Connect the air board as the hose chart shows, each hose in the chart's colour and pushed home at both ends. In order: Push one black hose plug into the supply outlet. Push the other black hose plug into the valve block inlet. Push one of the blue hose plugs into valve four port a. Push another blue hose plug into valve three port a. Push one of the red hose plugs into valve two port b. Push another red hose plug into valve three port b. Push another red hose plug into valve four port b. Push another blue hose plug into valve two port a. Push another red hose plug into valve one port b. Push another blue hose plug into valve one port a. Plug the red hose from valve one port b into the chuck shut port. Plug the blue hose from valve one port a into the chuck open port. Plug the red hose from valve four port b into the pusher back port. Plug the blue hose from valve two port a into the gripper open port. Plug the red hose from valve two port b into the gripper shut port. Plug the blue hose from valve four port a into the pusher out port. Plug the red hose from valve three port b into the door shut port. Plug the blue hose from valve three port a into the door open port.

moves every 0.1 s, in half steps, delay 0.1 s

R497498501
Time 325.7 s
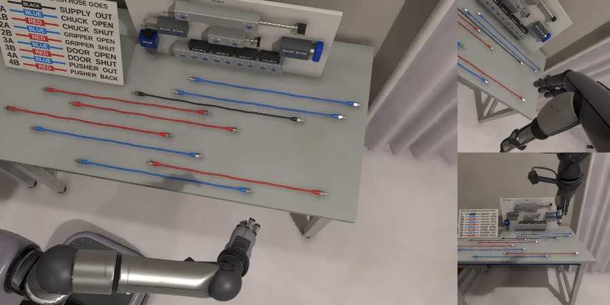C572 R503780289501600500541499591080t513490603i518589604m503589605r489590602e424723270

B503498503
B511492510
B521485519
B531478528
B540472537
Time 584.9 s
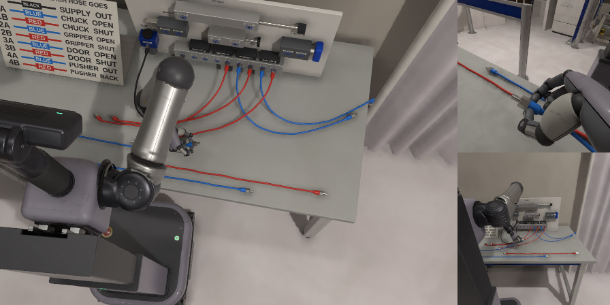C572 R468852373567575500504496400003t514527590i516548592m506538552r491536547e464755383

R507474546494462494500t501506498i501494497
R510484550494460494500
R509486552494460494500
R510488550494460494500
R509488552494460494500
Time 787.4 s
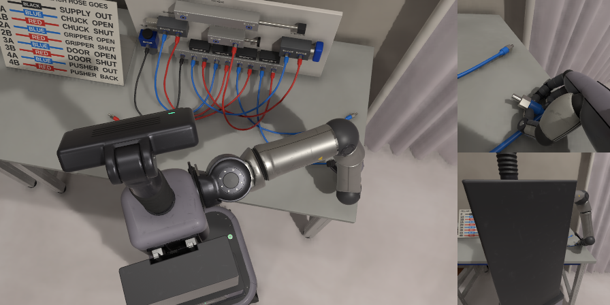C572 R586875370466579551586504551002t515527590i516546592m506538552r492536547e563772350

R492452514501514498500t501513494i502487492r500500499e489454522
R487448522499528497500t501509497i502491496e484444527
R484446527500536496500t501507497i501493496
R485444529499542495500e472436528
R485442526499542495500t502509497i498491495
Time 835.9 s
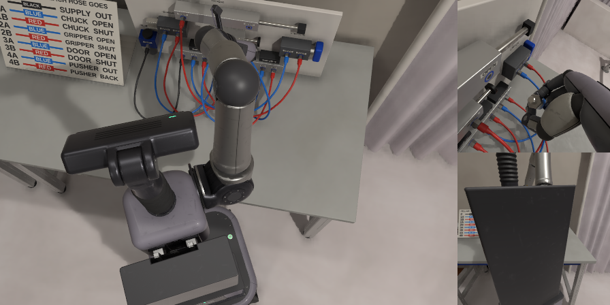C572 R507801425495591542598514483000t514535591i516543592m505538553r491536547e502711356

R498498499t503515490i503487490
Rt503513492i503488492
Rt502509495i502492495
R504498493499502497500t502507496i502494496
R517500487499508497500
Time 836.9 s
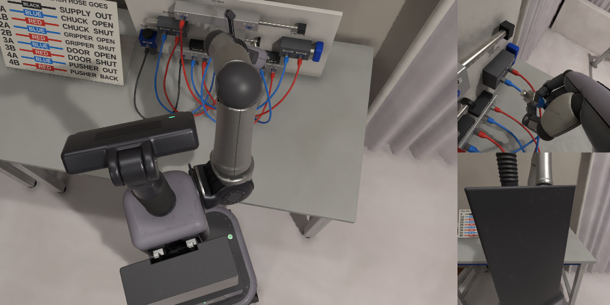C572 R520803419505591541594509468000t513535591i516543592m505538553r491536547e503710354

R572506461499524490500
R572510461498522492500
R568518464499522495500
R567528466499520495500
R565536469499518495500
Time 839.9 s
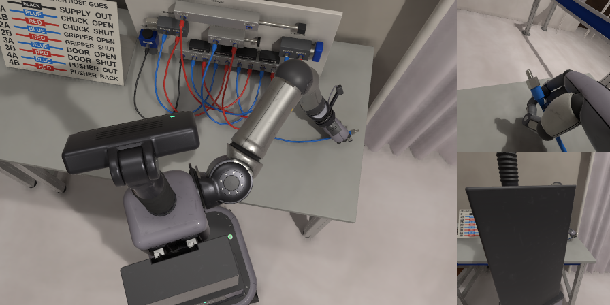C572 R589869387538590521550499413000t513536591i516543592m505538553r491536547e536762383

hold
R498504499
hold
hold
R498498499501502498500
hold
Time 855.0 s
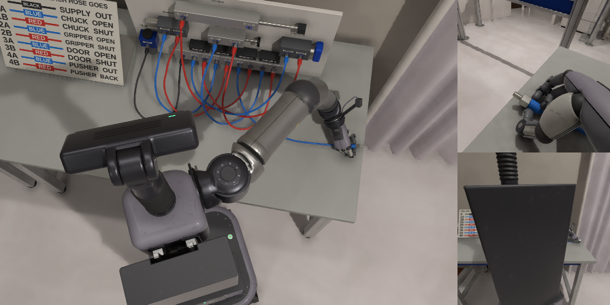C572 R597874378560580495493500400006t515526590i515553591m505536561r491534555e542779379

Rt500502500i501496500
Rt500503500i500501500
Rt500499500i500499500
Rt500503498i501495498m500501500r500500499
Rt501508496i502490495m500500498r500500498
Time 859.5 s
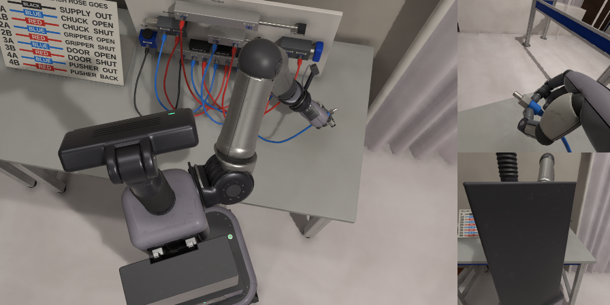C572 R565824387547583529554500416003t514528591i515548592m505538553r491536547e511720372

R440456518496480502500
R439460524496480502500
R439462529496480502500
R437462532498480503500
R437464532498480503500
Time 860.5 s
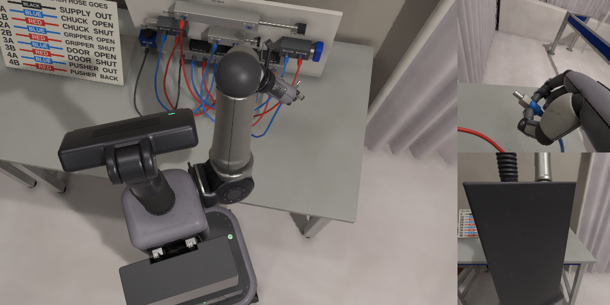C572 R537807401532587538577499437003t514528591i515548592m505538553r491536547e502709358

R442476542499474506500
R441478544498472508500
R443478545498472508500
R443478545498474508500
R444480543498474508500
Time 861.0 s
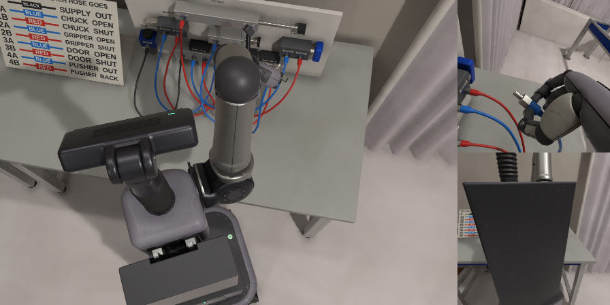C572 R526803410520589541588502452003t514528591i515548592m505538553r491536547e503707356

R446484540497472505500
R450490538497470505500
R452496537495468504500
R453502535494470506500t500507497
R455504536495472504500e495506516
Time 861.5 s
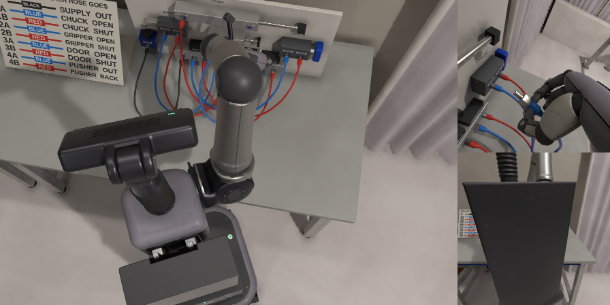C572 R515801419508591541596505472003t514528591i515548592m505538553r491536547e503708357

R462504533498480503500
R469502528
R478502517
hold
hold
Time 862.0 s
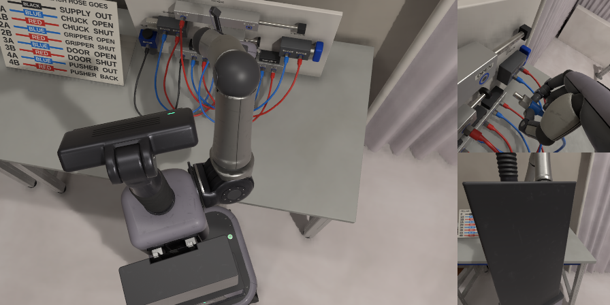C572 R508802425501591540598506482002t513528590i515548592m505538553r491536547e501709360

hold
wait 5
R499498502499500502500
R501498510495502504500
R502498520491504507500
R502500527490504508500
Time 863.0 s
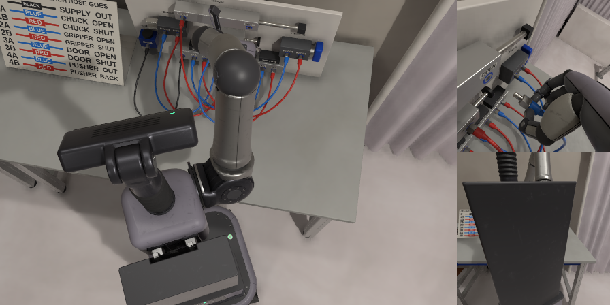C572 R508802426500592539598508482002t513528590i515548592m505538553r491536547e503710362

R502500532489504510500
R504500533488504509500
R502498527490502508500
R503500518491502507500
R499498509
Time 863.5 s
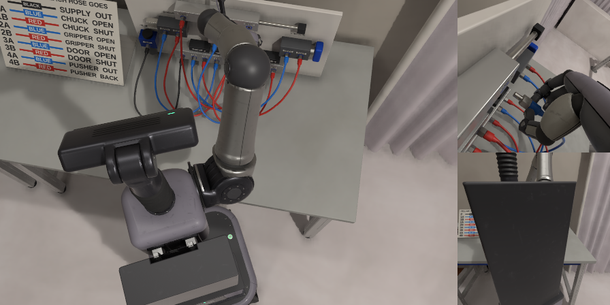C572 R509802433495595532597513478002t513528590i515548592m505538553r491536547e508714366

hold
hold
hold
R501498503
R502498508t502507497i501494498
R501498510
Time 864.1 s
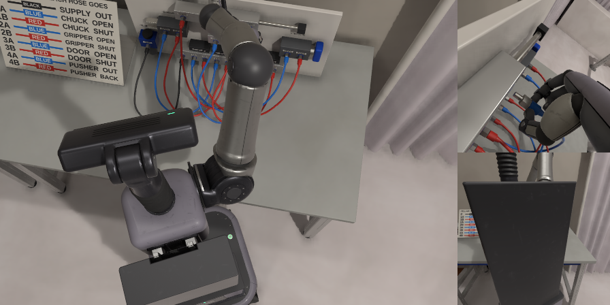C572 R509802434494595530597513478002t513528590i515548592m505538553r491536547e509715367

R500498507
R498496503
R499496502
R499498502
R499500502
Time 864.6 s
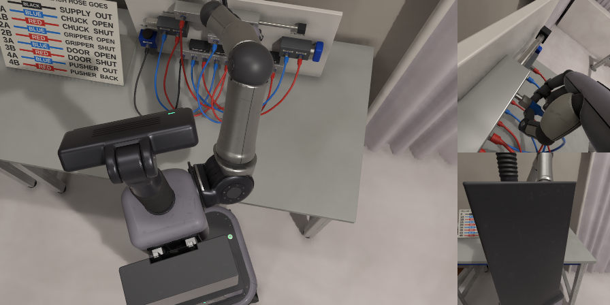C572 R509802436494595530597513478002t513528590i515549593m505538553r491536547e509716368

R498500503
R498498503t502508496i501493496
Rt503509495i502492495
Rt503510495i502491494
Rt503511495i502490494
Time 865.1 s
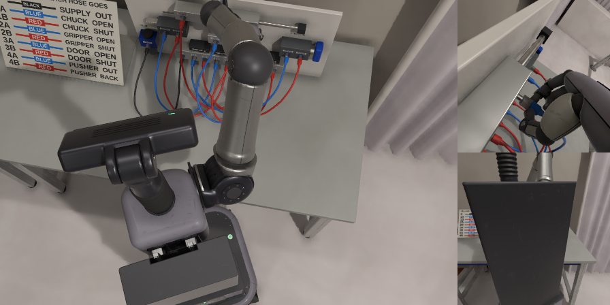C572 R509802436494595530597513478002t513528590i516548592m505538553r491536547e509716368

Rt503512494i502488493
Rt503513493
hold
hold
R498496503501500503500t504515492i503485491
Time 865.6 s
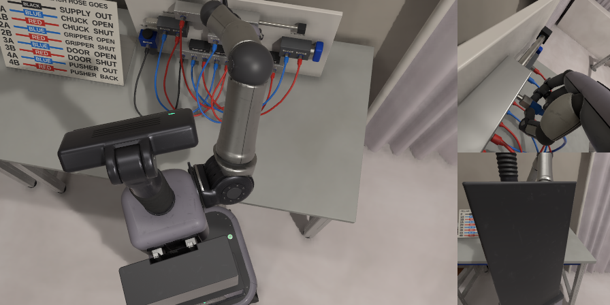C572 R509802436494595530597513478002t513529590i516548592m505538553r491536547e509716368

R497494505t504516492
R498494508500500500500
R498496508500500496500t504516491
R498496508501500498500
R498496508501500503500
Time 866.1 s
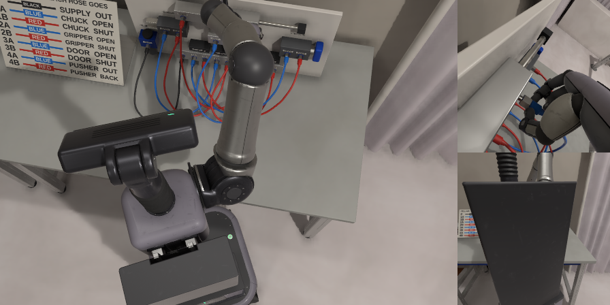C572 R509802437494595530597513477001t513529590i515548592m505538553r491536547e508716369

R498496508501500503500
R498496508500500500500
hold
hold
hold
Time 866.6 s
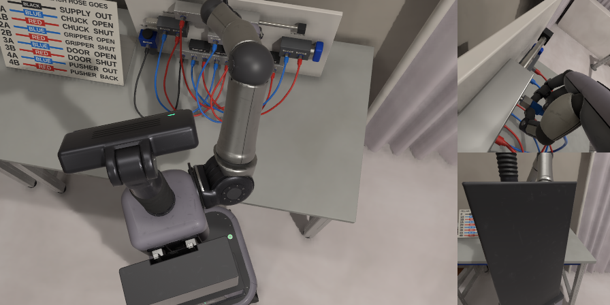C572 R509802437494595530596514477001t513529590i515548592m505538553r491536547e509717369

R498498508t504516491i503484490
R497498510
R498496511t505517490i504483489
R497496512
R496496514501500505500
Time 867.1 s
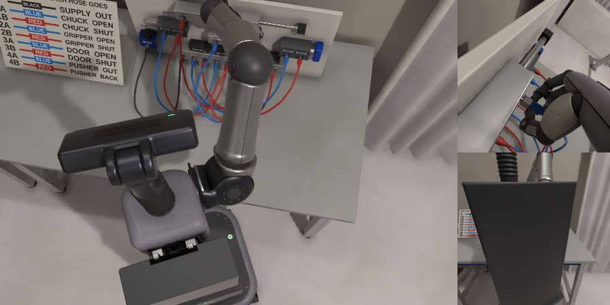C572 R510801437494595530596514477001t513529590i515548592m505538553r491536547e509717369

R498498515502500508500
R498498515502500504500
R497498517500498496500
R497496517498498487500
R497496517497498486500
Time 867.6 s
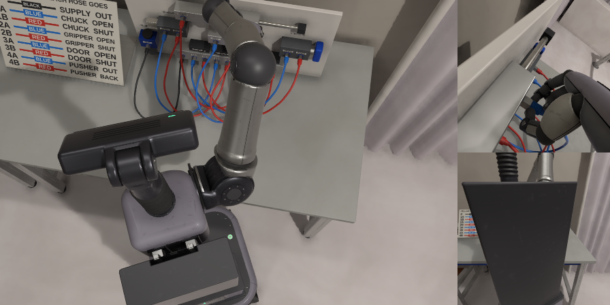C572 R510801438493595531596515477001t513529590i515548592m505538553r491536547e508717370

R498496515499500495500
R498496515502500504500
R500498516503500507500
R499498518
hold
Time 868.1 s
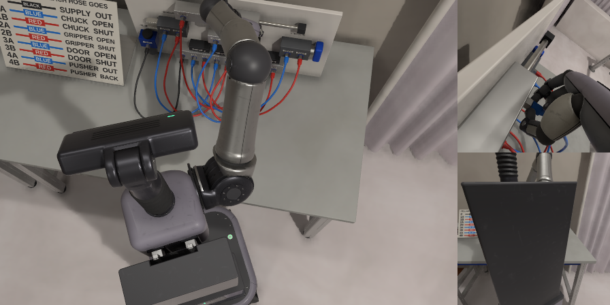C572 R510802439495595530596513477001t513529590i515548592m505538553r491536547e508718371

R499498518t504517490
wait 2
R498498511
R498500503
R497500498
R497500493
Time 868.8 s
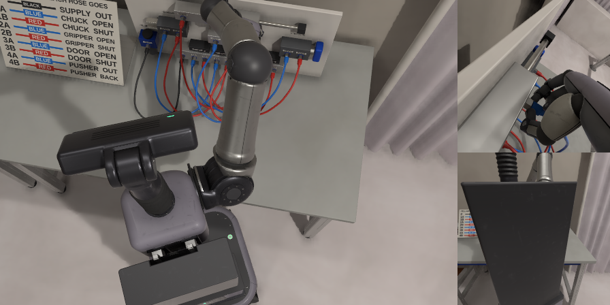C572 R510802439494595531596513477001t512529590i515548592m505538553r491536547e508717370

R495500492
hold
R496498495t503513493i503487492
Rt502514493i503486491
Rt502515491i503485490
Rt502513493i503487492
R498498496t501504498i501495498
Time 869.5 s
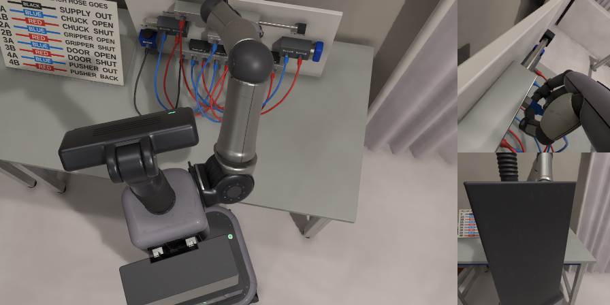C572 R510802438494595531596513477001t514529590i515548592m505538553r491536547e509717369

Rt500499500i500501500
Rt500498500i500502500
Rt500497500i499503500
Rt500496501i499504500
Rt500494501i499507499m500499504r500499504
Rt500497500i499505499m500499506r500498505
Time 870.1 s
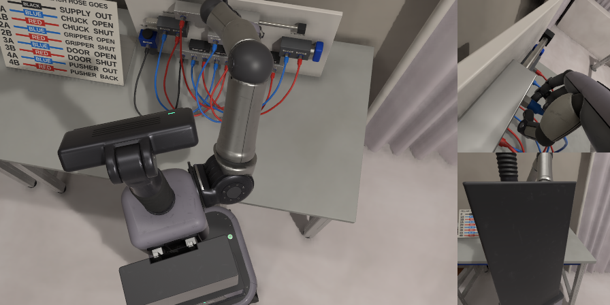C572 R509802438494595530596513477008t514524591i515553592m505537553r491536547e509717369

Ri500502499m500499506r501498506
Rt501500500m500500505r500499504
R499496497m500500504r500500503
R498490492509498496500r500500502e488486486
R497482486519494492500
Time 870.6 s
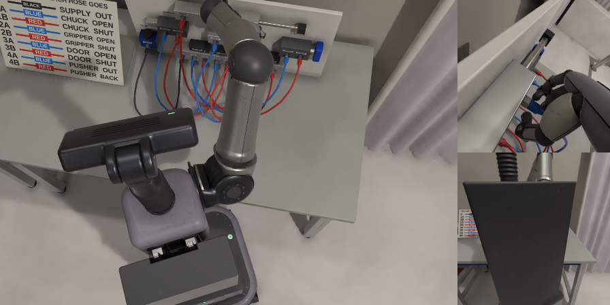C572 R510802438494595531596513477012t514522591i514557591m505536562r491534554e508716369

R494478478529492487500
R496480472533492487500
R495486469534492485500
R496490472530492488500
R496494479520496491500
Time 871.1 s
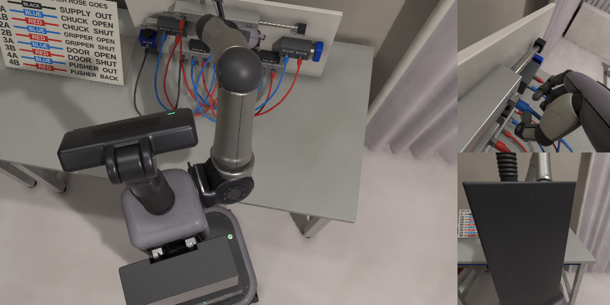C572 R509798433501585553599508486012t514522591i514557591m505536562r492534555e500709360

R497496489509498496500
hold
hold
hold
R509486489497506498500t500498499i500502500
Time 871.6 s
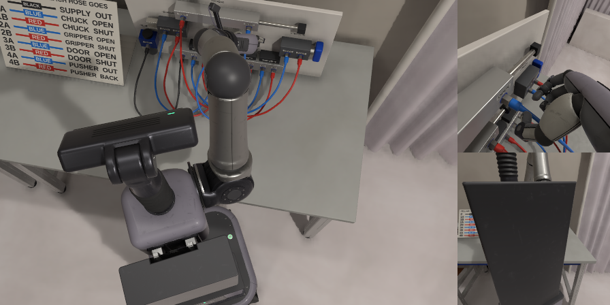C572 R509797432501583556599507487012t514522591i514557591m505536562r492534555e498708359

R521474477495514497500t499496499i499504500
R540464464493524496500t499493501i499507500
R557466455491530495500t499496500i499504500
R571476451491534495500t498491501i499510500
R579488449493536496500t500496500i500504500e516494484
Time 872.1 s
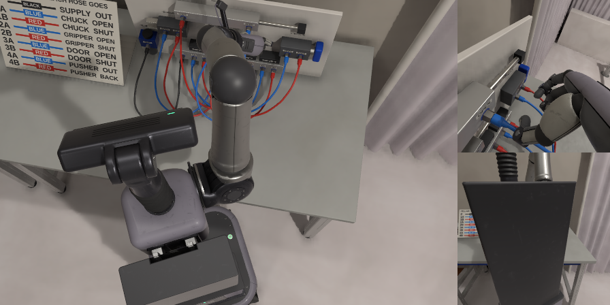C572 R517792426511585551596503473021t514516591i514563591m505536562r492534555e502706354

R584496450495536497500t499491503i499510505
R589498448495536497500t500495503i499503501
R589502448495536497500t500492507i500510509
R589506448496534500500i500505505
R586512449496532500500t500492508i500509509e505502503
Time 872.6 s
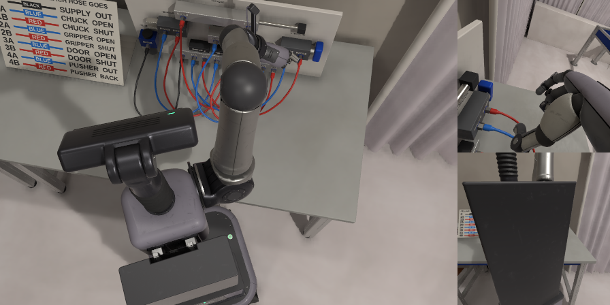C572 R537792414526587543586500448038t513505596i512576599m505536562r492534555e507706351

R583514451497530501500i500503504e485502510
R581516450497530501500t500491505i500505504e470504519
R580516452497530501500t500497503i500502502e473508526
R583518451497530501500t500493500i501506499e480514534
R586520453497530501500t500498500i501502500e498518534
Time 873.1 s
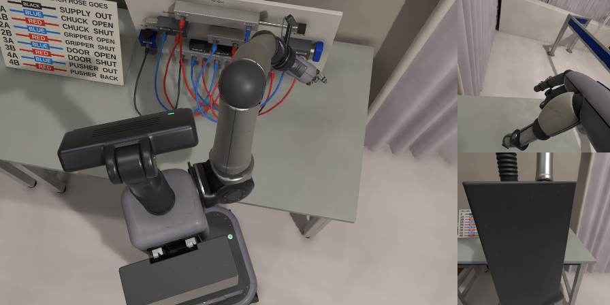C572 R558796402534588533570500428054t513494605i512585605m505536562r492534555e503707355

R583522454500530500500t500495499i501504499
R583528454500528500500i500504499
R580532452500528500500
R577534453498526499500
R563528461498520499500
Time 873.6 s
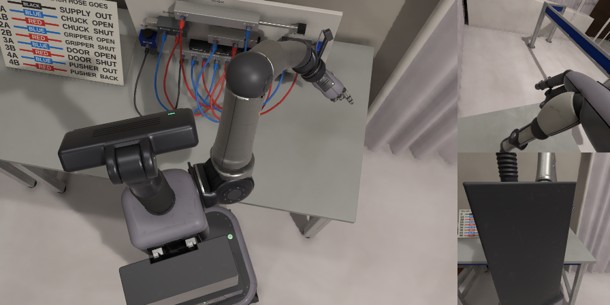C572 R576802392539589524553500415060t513490603i513588604m505536562r492534555e511712361

R546520469500516500500
R525510482
hold
hold
hold
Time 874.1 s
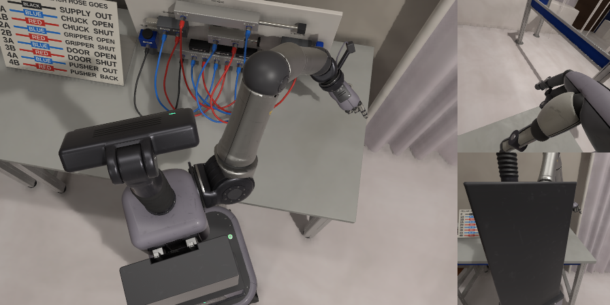C572 R583805388541589521547500412060t513489603i513588604m505536562r492534555e516714363

hold
hold
hold
R497498501
hold
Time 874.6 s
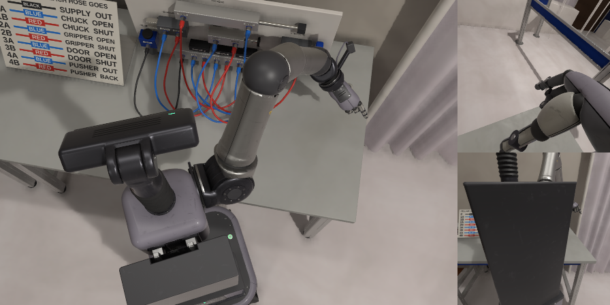C572 R583805388541589521547500412060t513489603i513588604m505536562r492534555e516714363

hold
hold
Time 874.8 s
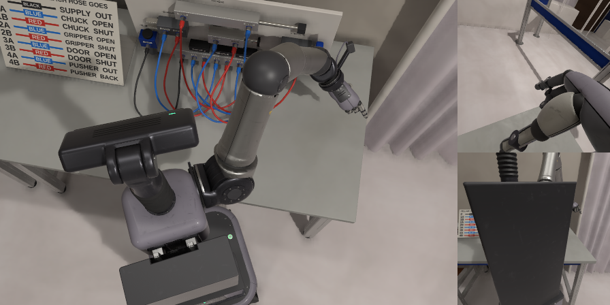C572 R583805388541589521547500412060t513489603i513588604m505536562r492534555e516714363

hold
hold
hold
hold
hold
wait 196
done
